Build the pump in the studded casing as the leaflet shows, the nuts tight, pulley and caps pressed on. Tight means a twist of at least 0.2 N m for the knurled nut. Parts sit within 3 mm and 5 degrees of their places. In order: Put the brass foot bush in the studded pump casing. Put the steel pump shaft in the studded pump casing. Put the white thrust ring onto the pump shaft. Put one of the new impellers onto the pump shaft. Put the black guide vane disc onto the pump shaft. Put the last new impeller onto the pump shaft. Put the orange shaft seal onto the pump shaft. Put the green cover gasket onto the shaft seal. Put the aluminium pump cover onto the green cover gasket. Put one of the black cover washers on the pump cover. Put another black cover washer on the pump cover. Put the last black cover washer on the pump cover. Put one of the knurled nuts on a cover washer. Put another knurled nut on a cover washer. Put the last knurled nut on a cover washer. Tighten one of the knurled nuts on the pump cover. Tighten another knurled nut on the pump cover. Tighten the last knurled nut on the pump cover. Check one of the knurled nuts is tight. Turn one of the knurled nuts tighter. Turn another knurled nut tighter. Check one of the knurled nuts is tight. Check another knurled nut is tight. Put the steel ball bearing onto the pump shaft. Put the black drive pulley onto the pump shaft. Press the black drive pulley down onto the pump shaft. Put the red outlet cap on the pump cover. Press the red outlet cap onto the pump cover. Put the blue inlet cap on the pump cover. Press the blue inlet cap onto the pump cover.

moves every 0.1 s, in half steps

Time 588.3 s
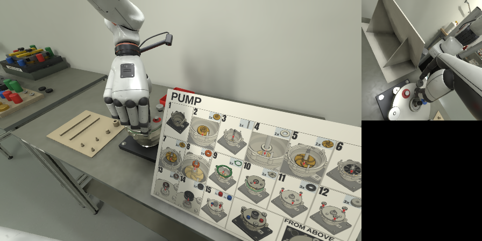C539 R471582344500600500515500401018t521539677i522594678m509562605r486557593l470556584e451464288

R499500498499442498500
R501500497499442498500
R501498497500442500500
R501498497500442500500
R501498497501442497500
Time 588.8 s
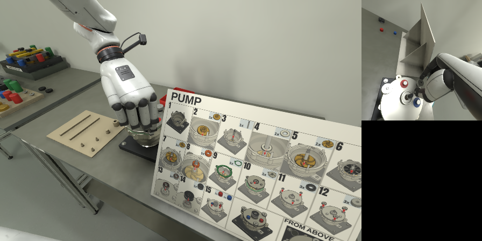C539 R471582344500600499566499424018t521539677i522594678m509562605r486557593l469555585e445460281

R499498498501442497500
R498498496502442499500
R500498496502442499500
R501498497500444500500
R501498497500456500500
